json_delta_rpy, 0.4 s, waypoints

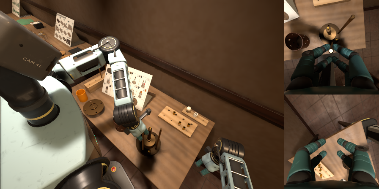R 480 -328 190, 0 0 -100, -96 29 0, 28, tips 18 -22 131, 19 22 131, -19 22 131, -19 -22 131. L 314 -46 279, 31 2 -95, 5 -100 0, 3, tips 19 9 131, 19 -10 131, -19 -5 130, -19 6 130. Base. Camera 132 -285 857, 42 55 -72, 81 -59 2

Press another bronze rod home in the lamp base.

{"right": {"position": {"x": 0.2, "y": -0.1, "z": 0.1}, "rotation": {"roll": -0.1, "pitch": 0.0, "yaw": 0.0}, "index": {"index_x": 0.0, "index_y": 0.1, "index_z": -0.1}, "middle": {"middle_x": 0.0, "middle_y": -0.4, "middle_z": 0.4}, "ring": {"ring_x": 0.0, "ring_y": 0.6, "ring_z": -0.8}}, "left": {"position": {"x": -0.6, "y": 0.6, "z": -8.4}, "rotation": {"roll": -0.2, "pitch": -0.1, "yaw": -0.1}, "grip": 0.00, "thumb": {"thumb_x": 0.0, "thumb_y": -13.5, "thumb_z": -6.4}, "index": {"index_x": 0.0, "index_y": 21.5, "index_z": -10.9}, "middle": {"middle_x": 0.0, "middle_y": 16.1, "middle_z": -9.2}, "ring": {"ring_x": 0.0, "ring_y": -17.0, "ring_z": -9.3}}, "base": {"forward": 0.1, "left": 0.0, "turn_left": 0.0}}
